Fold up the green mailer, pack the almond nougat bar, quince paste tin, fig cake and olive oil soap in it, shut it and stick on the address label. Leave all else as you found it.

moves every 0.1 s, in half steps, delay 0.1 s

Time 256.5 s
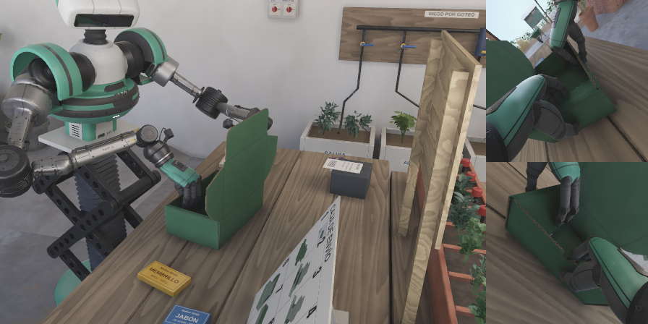C524 R463646507501600499596498472000t516540624i521552626m506549625r488546621l472548610e366603469 L494644526492599486549516586060t515485625i521410625m504410626r487419622l473423609e474608626

L503514503529498484500t500496499i500505500m500503499r500498500l500491500
L499512499526500486500t500498499i500506500m500504499r500501500
L500508497516500490500t500498499i500507500m500505500r500501500l500495499
Lt500497499i500505500r500501500
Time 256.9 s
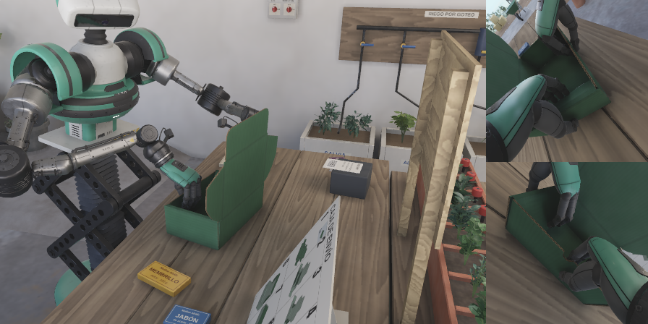C524 R463646507501600499596498472000t516540624i521552626m506549625r488546621l472548610e366603469 L494647527503600505549494587050t515479624i521415625m504413625r488416622l472416610e476604622

Lt500497500i500504500m500503500l500502500
L500500500t500497500i500504500m500503500l500502500
Lr500501500
Lt500497500i500505500m500503500l500502500
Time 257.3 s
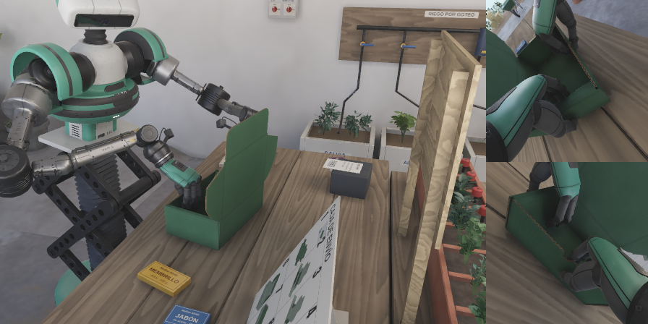C524 R463646507501600499596498472000t516540624i521552626m506549625r488546621l472548610e366603469 L494647527504600506549492587045t515477624i521417625m505416625r488416622l472419609e476603621

L499500499t500496500
Lt500494499i500505500m500503500r500501500
L499500496t500492499i500506500m500503500l500501500
L499500496t501491498m500503500r500502500l500502500
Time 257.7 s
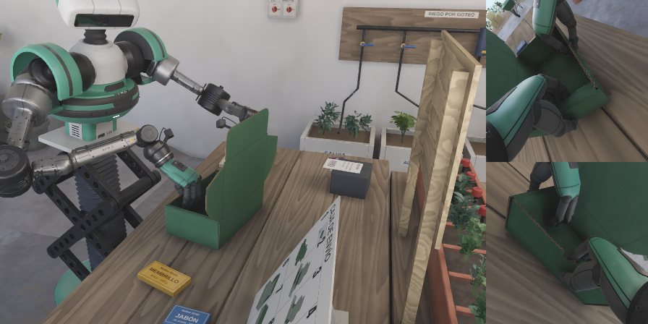C524 R463646507501600499596498472000t516540624i521552626m506549625r488546621l472548610e366603469 L494647527504600506549492587043t515476624i521419625m505418625r488417622l472420609e476603621

L499500496t501489498i499506500m500503500
Lt501487497i499506499m500503499r500502500l500502500
Lt501485496i500506499r500502500
Lt501484496i500506499m500504499r500502500l500502500
